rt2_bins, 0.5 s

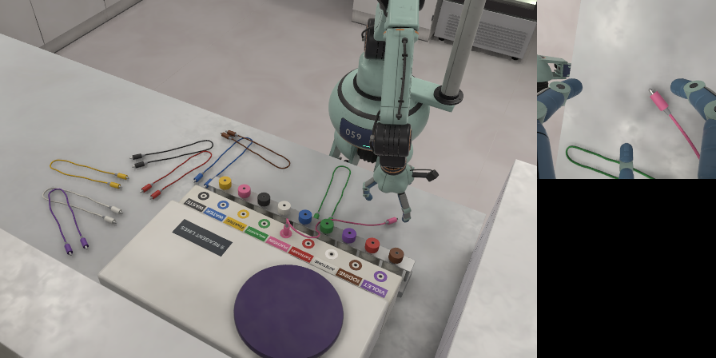R 398 216 57, -29 9 -95, 93 -21 -30, 110, tips 0 -63 146, 55 32 147, -54 31 146. Base. Camera 1360 392 1027, -62 -35 -70, -50 86 1

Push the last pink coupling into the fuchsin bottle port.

0 149 135 130 138 176 88 122 128 137 128 116 121 128 140 121 128 128 128 128
